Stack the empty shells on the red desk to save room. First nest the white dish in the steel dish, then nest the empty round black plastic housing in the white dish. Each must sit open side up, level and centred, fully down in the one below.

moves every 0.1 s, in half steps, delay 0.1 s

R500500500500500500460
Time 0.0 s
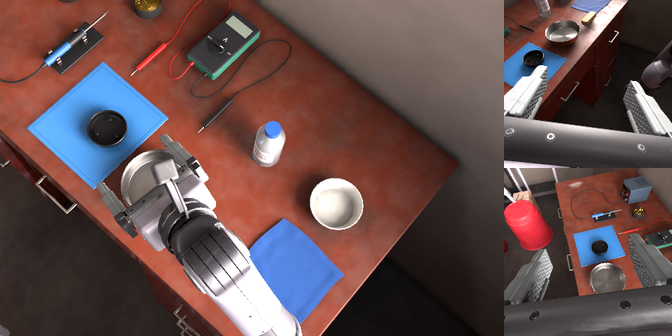C569 R476700325450550571578489562094e529736261 L370747340588546487474522406094e296759291

R510510501499504501460
R525524502497510503460
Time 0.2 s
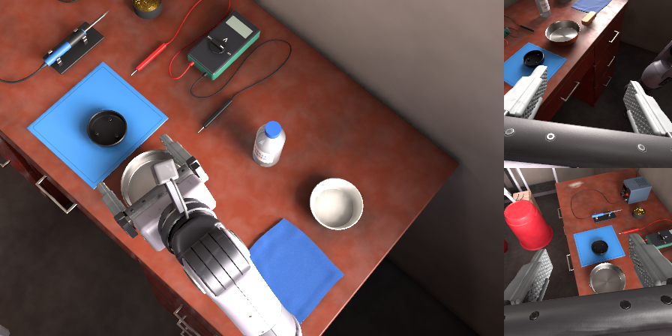C569 R477701325451550571578489561094e528737261 L370747340588546487474522406094e296759291

R548544505497520506500
R571564507497528509460
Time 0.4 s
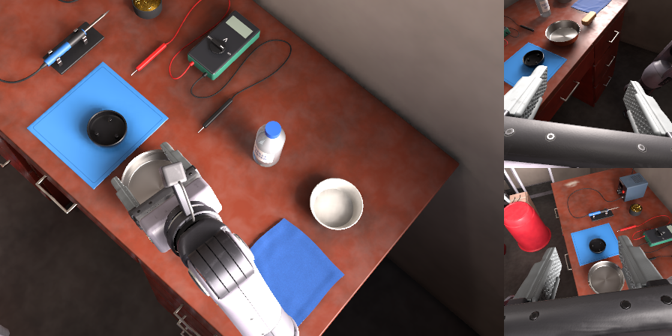C569 R481705326454550574582492557054e526743261 L370747340588546487474522406094e296759291

R584576509496534510500
R588580510494536509500
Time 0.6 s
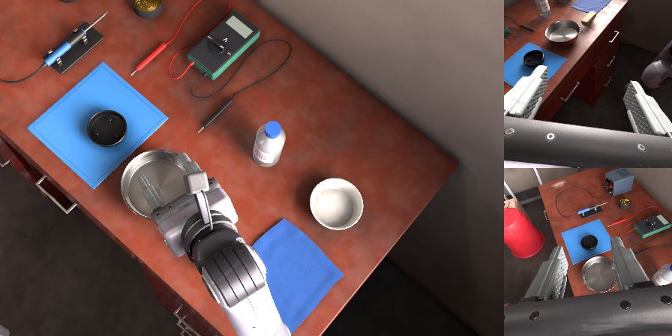C569 R490713326461549578588496547034e521753259 L370747340588546487474522406094e296759291

R589580509494536509500
R589580509494536509500
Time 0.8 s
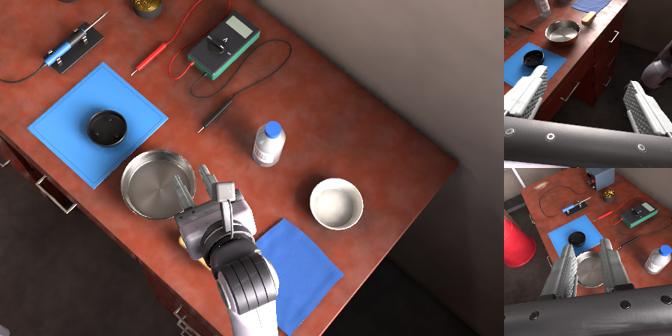C569 R499721327469549582594500535030e516761256 L370747340588546487474522406094e296759291

R591580507494536509500
R591580507494536509500
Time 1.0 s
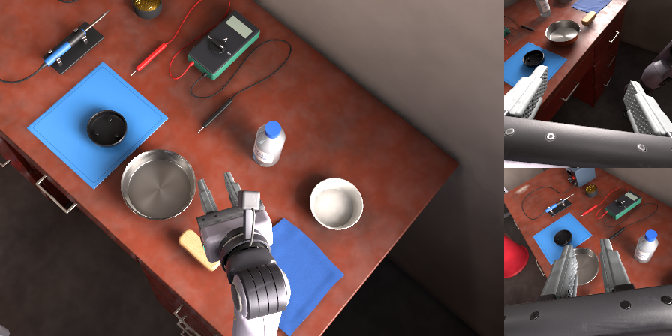C569 R508730328478550584597504523030e510767252 L370747340588546487474522406094e296759291

R591580507494536509500
R591582507494538509500
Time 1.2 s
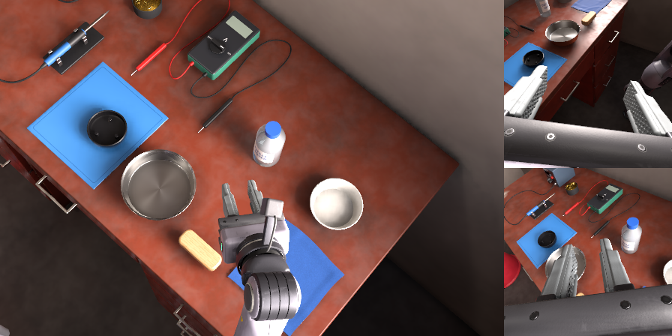C569 R518738329487551585599508511030e506772249 L370747340588546487474522406094e296759291

R591582507494538509500
R589580506496536510500
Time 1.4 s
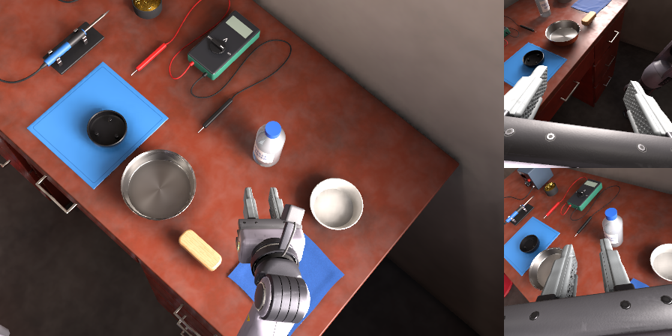C569 R527747329497552585599511497030e502774246 L370747340588546487474522406094e296759291

R589580506496536510500
R589580506494536509500
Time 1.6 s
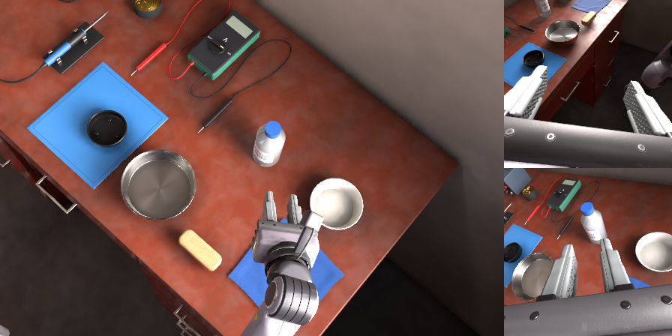C569 R536755330505554584598515485030e499776245 L370747340588546487474522406094e296759291

R589580506494536509500
R589580506496538510500
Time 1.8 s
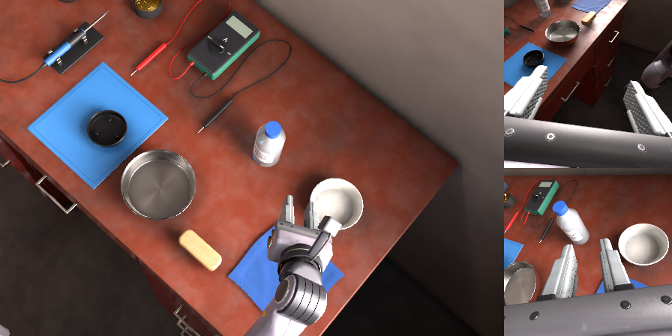C569 R545764330514556582594518472030e497777245 L370747340588546487474522406094e296759291

R589580506496538510500
R591580504494536509500
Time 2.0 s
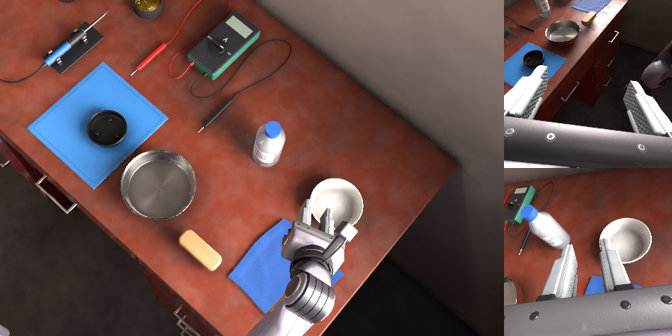C569 R555772330522558578589521459030e496778246 L370747340588546487474522406094e296759291

R591580504494536509500e498502534
R589578503497536509500
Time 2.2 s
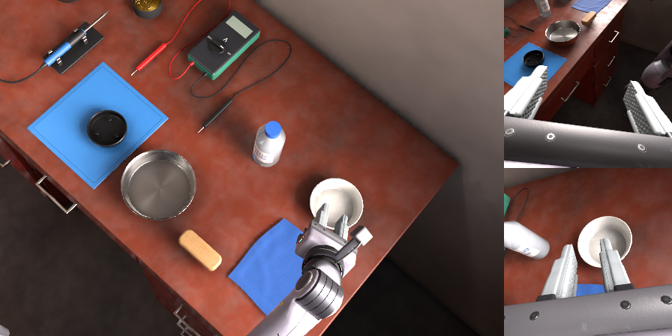C569 R564781331529561574582523448030e496778249 L370747340588546487474522406094e296759291

R575568503497532509500
R558548503497524506500
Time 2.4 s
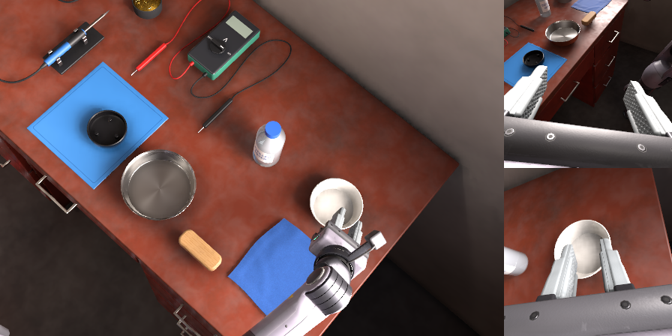C569 R572789331535563569575525439030e496778253 L370747340588546487474522406094e296759291

R535526504499516501500
R516508504500508500500
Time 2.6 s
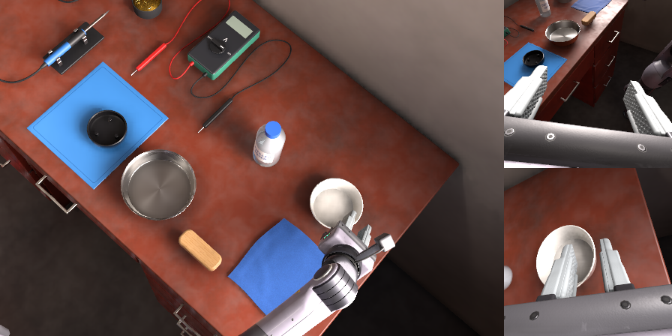C569 R576793331539564567571526434030e497778255 L370747340588546487474522406094e296759291

hold
R500498500
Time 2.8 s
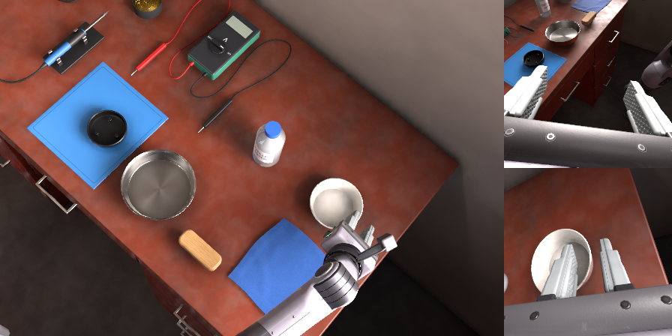C569 R576793331539564566570526434030e497777255 L370747340588546487474522406094e296759291

hold
R503504506
R509512514
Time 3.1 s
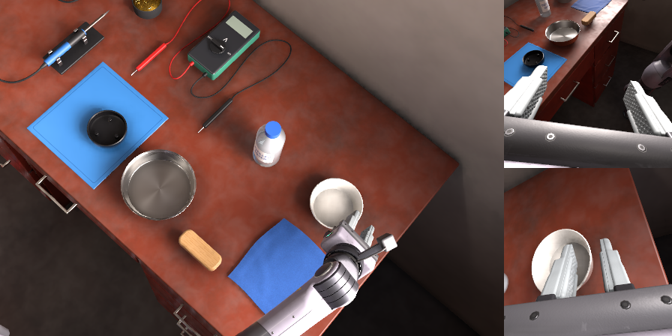C569 R576793331540564566570526434030e497777255 L370747340588546487474522406094e296759291

R509524520
R506534520
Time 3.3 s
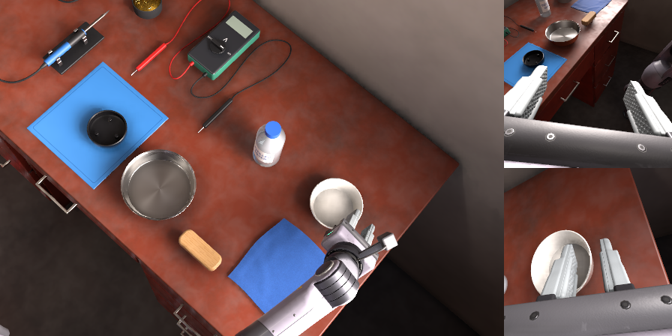C569 R577794333539564566570526434030e498777257 L370747340588546487474522406094e296759291

R502532516
R500524508
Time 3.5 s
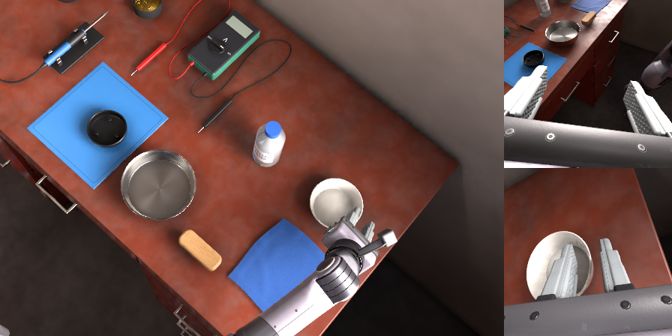C569 R578798335539564566570526434030e498777258 L370747340588546487474522406094e296759291

R499516504
hold
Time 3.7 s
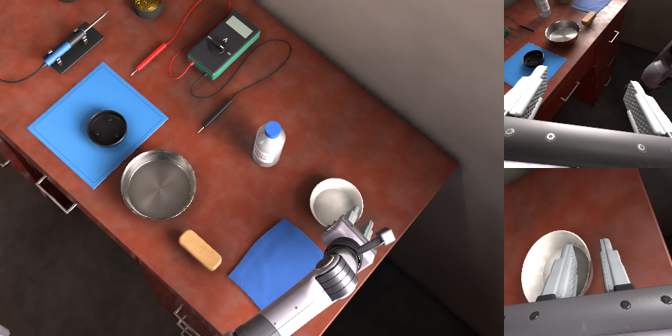C569 R578800336539564566570526434030e498777258 L370747340588546487474522406094e296759291

hold
R499498499500500500470
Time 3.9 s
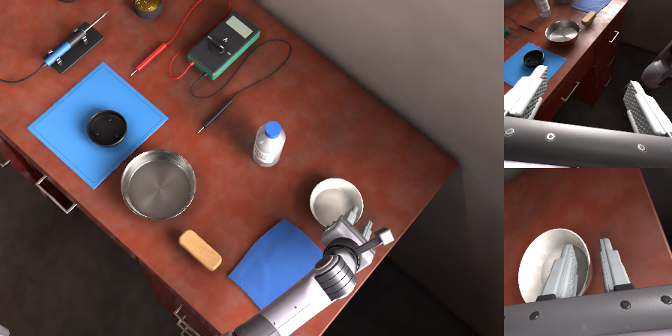C569 R578801336539564566570526434030e497777258 L370747340588546487474522406094e296759291

hold
R501500499
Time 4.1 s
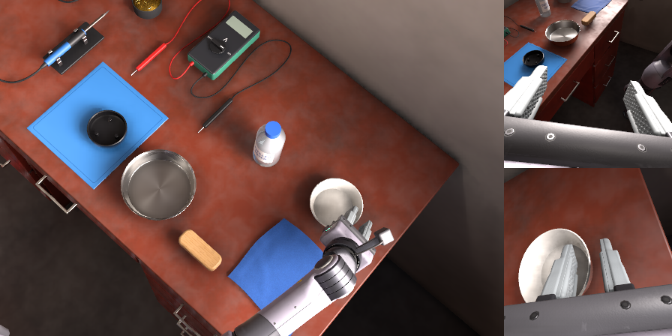C569 R577801336539564566570526434030e497777258 L370747340588546487474522406094e296759291

hold
hold
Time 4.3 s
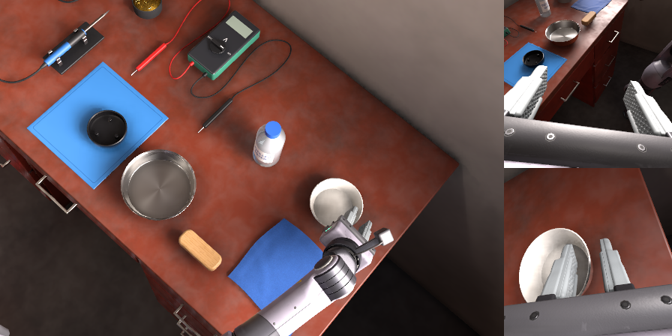C569 R578801336539564566570526434005e497777258 L370747340588546487474522406094e296759291

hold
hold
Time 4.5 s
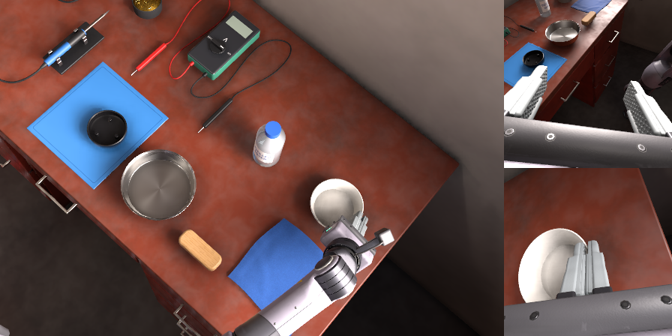C569 R578801336539564566570526434004e497777258 L370747340588546487474522406094e296759291

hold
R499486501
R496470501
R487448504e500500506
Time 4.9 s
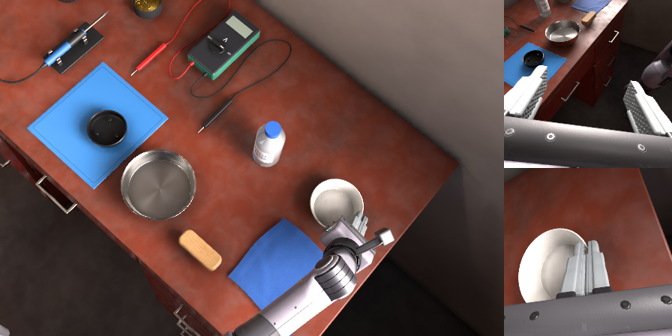C569 R578799336539564566570525434004e498777258 L370747340588546487474522406094e296759291

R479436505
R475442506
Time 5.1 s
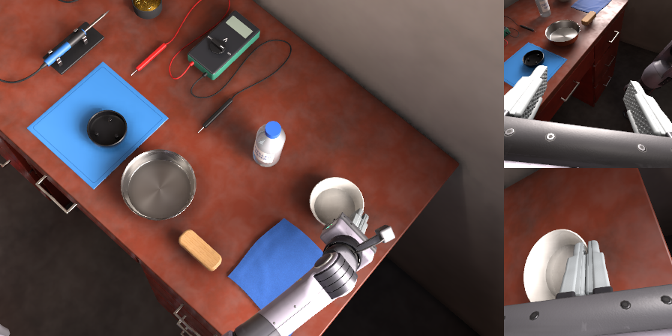C569 R576793336540563566570526434006e498777259 L370747340588546487474522406094e296759291

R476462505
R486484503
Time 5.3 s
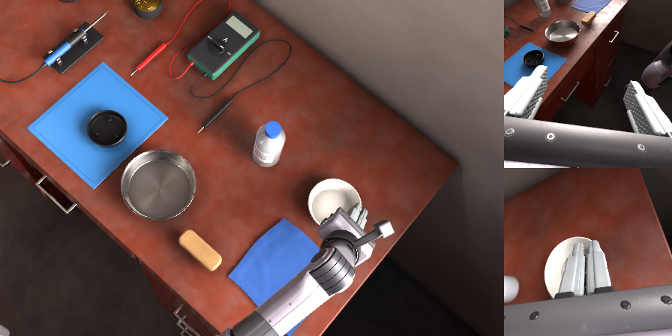C569 R573788336540563566570525434006e497777259 L370747340588546487474522406094e296759291

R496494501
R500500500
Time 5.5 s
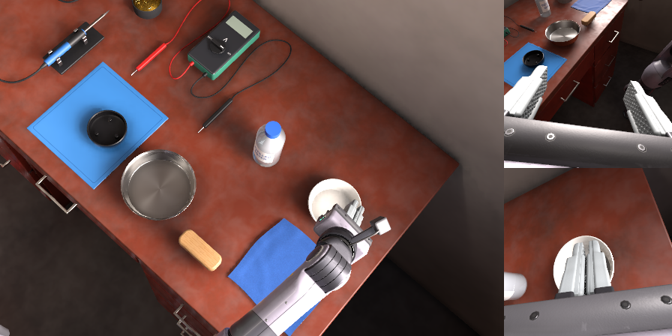C569 R572786337540564566570526434006e497777258 L370747340588546487474522406094e296759291

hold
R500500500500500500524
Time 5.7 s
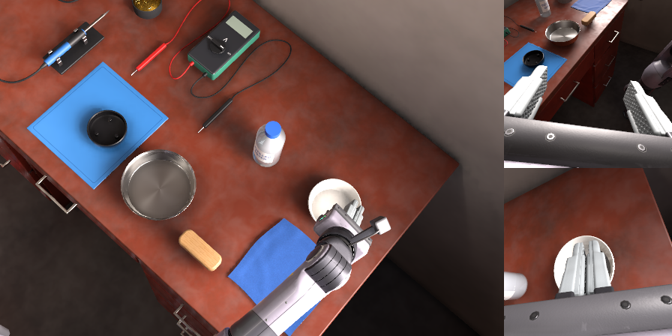C569 R572786337539564566570526434006e497777259 L370747340588546487474522406094e296759291

hold
hold
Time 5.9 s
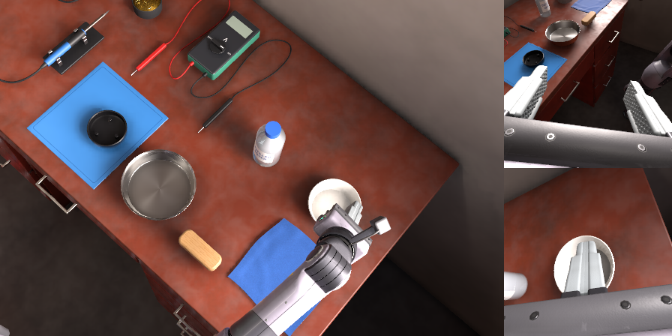C569 R572786337539564566570526434006e497777259 L370747340588546487474522406094e296759291

hold
hold
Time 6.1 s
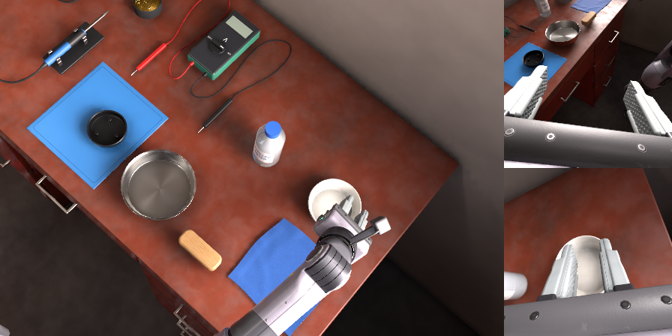C569 R572786337539564566570526434030e497777259 L370747340588546487474522406094e296759291

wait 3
R505510486
R510522473
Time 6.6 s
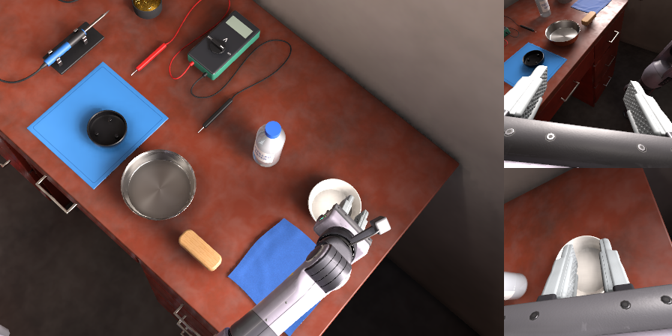C569 R573787336540563566570526434030e497777258 L370747340588546487474522406094e296759291

R514528466
R514524469
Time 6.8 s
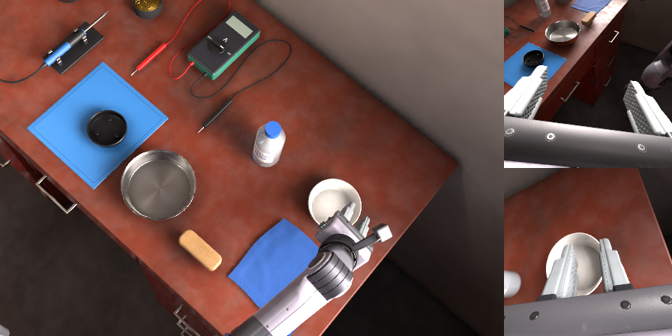C569 R574790332539564566570526434030e497778256 L370747340588546487474522406094e296759291

R508514480
hold
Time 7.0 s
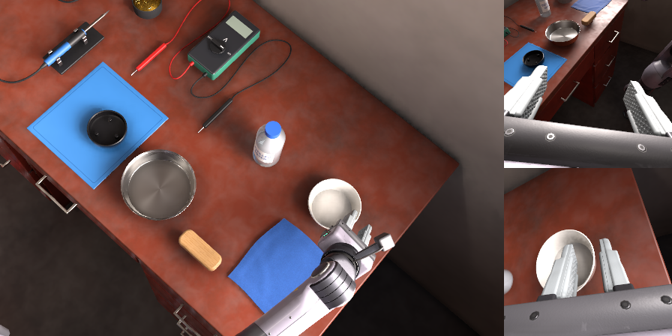C569 R575792330539564566570526434030e497778254 L370747340588546487474522406094e296759291

R500500500
hold
R501502501
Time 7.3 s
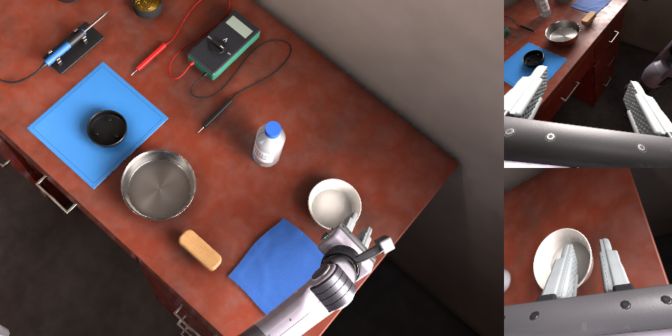C569 R575792330539564566570526434030e497778254 L370747340588546487474522406094e296759291

R507510510
R512522520
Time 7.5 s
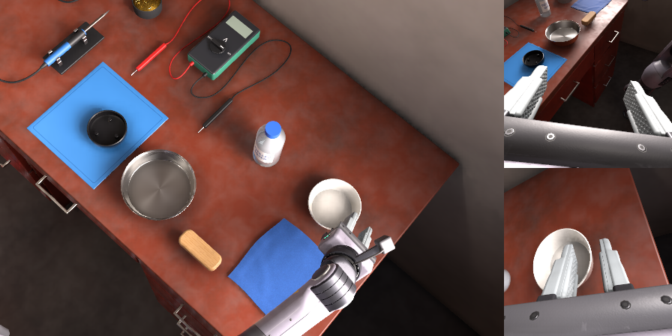C569 R575792330539564566570526434030e497778254 L370747340588546487474522406094e296759291

R510534524
R505540521
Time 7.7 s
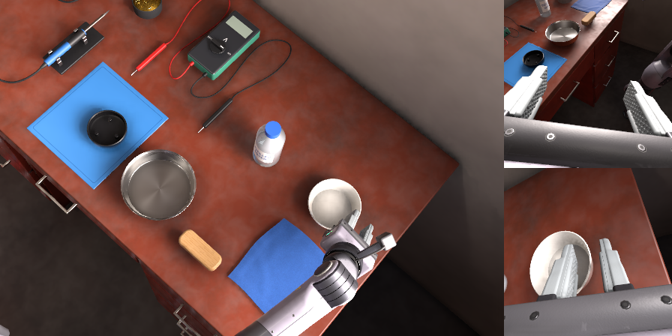C569 R577796333539564566570526434030e497777256 L370747340588546487474522406094e296759291

R500534514
R499524507e492504511
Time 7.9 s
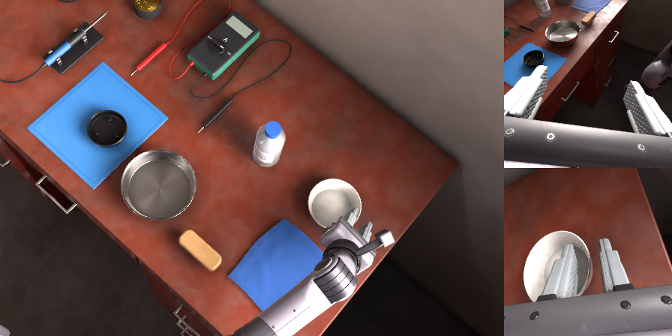C569 R577800335539564566570526434030e497778257 L370747340588546487474522406094e296759291

R497512503
hold
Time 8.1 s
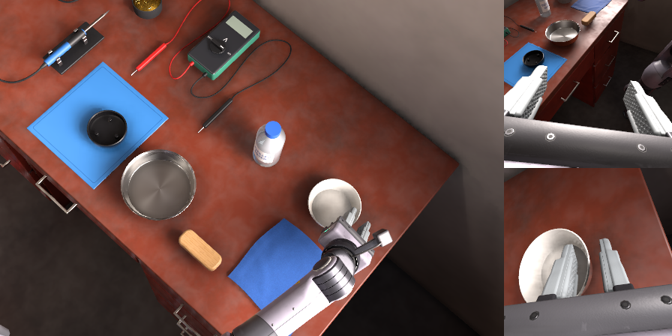C569 R577801335539564566570526434030e496778258 L370747340588546487474522406094e296759291

hold
R501500499500500500471
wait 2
